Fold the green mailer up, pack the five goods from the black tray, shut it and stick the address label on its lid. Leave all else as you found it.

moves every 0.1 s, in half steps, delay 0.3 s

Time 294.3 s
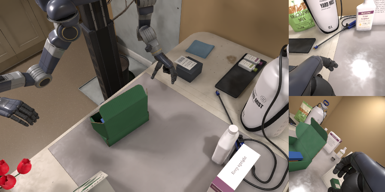C550 R378678377545588488585453478031t515524625i521570626m504569625r487570621l472572609e363682443 L518708457482591462403490522095t515508624i524398625m506398626r490460566l479461560e489699550

L600504532508474498500
L600504534508474498500
L600506536508474498500
L598506536508474498500
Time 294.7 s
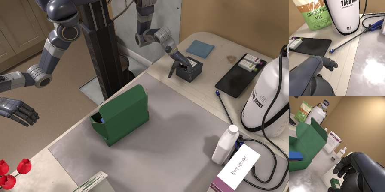C550 R378678377545588488585453478031t515524625i521570626m504569625r487570621l472572609e363682443 L541708462490593465401490503095t515508624i524398625m506398626r490460566l479461560e488702540

L598504540508474498500
L598502544508474498500
L598500548508474498500
L598500548510474498500
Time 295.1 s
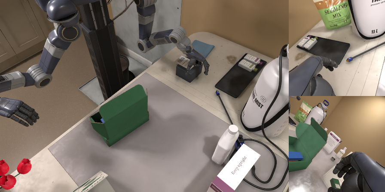C550 R378678377545588488585453478031t515524625i521570626m504569625r487570621l472572609e363682443 L563710469497595470402491483095t515508624i524398625m506398626r490460566l479461560e493703529

L594502546510474498500
L592502542508474498500
L594504542508474498500
L594504542508474498500
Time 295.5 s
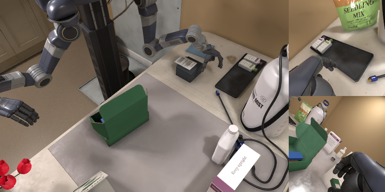C550 R378678377545588488585453478031t515524625i521570626m504569625r487570621l472572609e363682443 L585710479502597477407494464095t515508624i524398625m506398626r490460566l479461560e501702517

L592506544508474496500
L592506544508474496500
L594506546510474498500
L596508548510474498500
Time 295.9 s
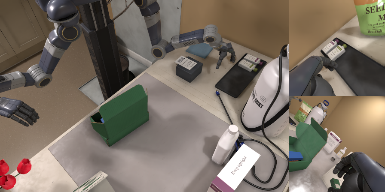C550 R379678377545588488585453478031t515524625i521570626m504569625r487570621l472572609e363682443 L606711488507598483416496446095t515508624i524398625m506398626r490460566l479461560e513698508

L594514544508478496500
L590524540506482496500
L580540532
L566550522502496498500
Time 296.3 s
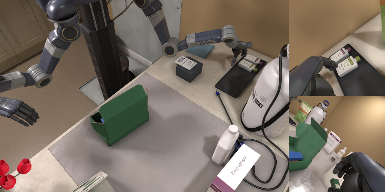C550 R379678377545588488585453478031t515524625i521570626m504569625r487570621l472572609e363682443 L627713499509599492428501431095t515508624i524398625m506398626r490460566l479461560e528691502

L538534512
hold
hold
hold
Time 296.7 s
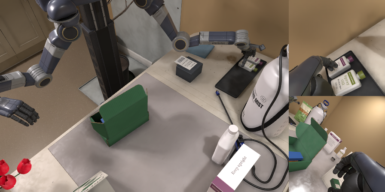C550 R379678377545588488585453478031t515524625i521570626m504569625r487570621l472572609e363682443 L643722505510599495432503426095t515508624i524398625m506398626r490460566l479461560e541682503

hold
hold
L506510504500502498500t500491500i500510500m500508499
L512520508500504498500t500488500i500513500m500511499
